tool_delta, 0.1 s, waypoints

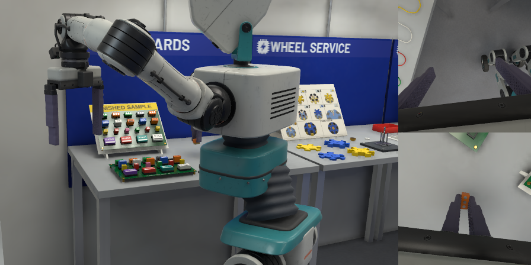R 5 448 1864, 1 100 1, -75 0 66, 15. L -292 260 1084, 0 100 0, 54 0 84, 128. Base. Camera 529, 1 22 98, 100 -3 0

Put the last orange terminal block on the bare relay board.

R606500499500500535485 L500499500 B500500500
